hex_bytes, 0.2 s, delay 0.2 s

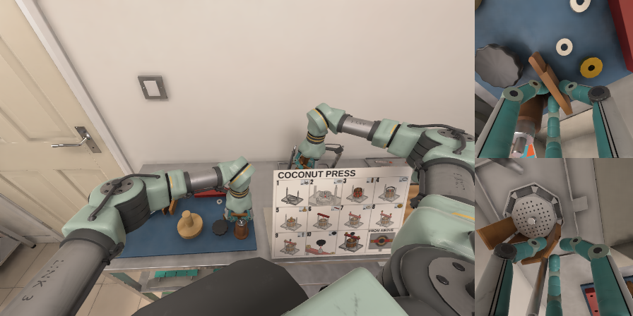R 286 513 517, 7 100 5, -73 8 -68, 22, tips 0 -21 147, 15 10 146, -15 10 146. L 5 593 341, 0 100 0, 0 0 100, 16, tips 0 17 146, 12 -8 146, -14 -8 146. Base. Head -24 41. Camera 631, 0 66 75, 100 0 0

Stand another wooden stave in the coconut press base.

7FD8097587D37EC7C8D328008008008008008008008008008047FE751800800800FFF8007EE7F6800800800800800800800800800800800
